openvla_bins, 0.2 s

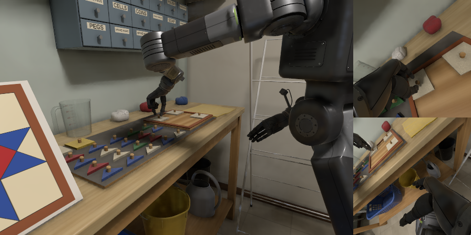R 358 74 913, -71 58 -40, -36 20 91, 96, tips 15 -12 123, 21 106 124, 4 106 125, -13 107 122, -28 104 102. L -93 -23 1041, 1 97 26, 86 12 -50, 10, tips 15 -29 124, 16 -64 125, 6 -43 74, -10 -40 66, -21 -39 60. Base. Camera 305, -1 -97 -26

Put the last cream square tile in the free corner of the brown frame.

128 128 128 128 128 128 255 128 128 128 128 128 128 128 128 128 128 128 128 128 128 128 124 115 120 128 128 128 27 128 128 128 128 128 128 128 128 128 128 128 128 128 128 128 128 128 128
